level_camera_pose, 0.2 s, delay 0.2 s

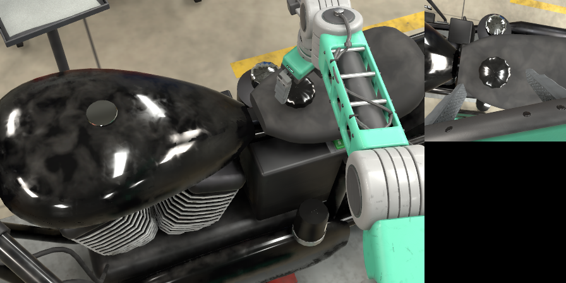R 165 1064 833, -2 97 26, 76 -15 63, 110. Camera 2087, -1 84 54, 100 2 0
R541766458498597526576485563110

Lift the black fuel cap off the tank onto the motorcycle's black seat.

R541762457498597526576485563110
